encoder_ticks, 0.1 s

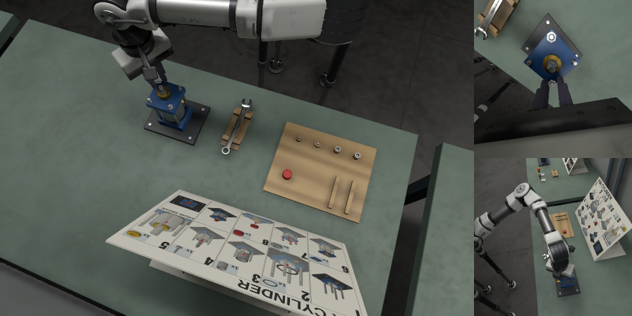R joints -22 111 88 102 69 88 -137, 662 -253 141, 0 0 -100, 84 -54 0, 18. Torso joints 605. Base. Camera 970 97 747, -29 -16 -94, -35 94 -5
1794,3309,3044,3206,2834,3050,490,18,605,0,0,2048

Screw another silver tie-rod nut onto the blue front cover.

1794,3308,3044,3205,2834,3051,492,1,605,0,0,2048
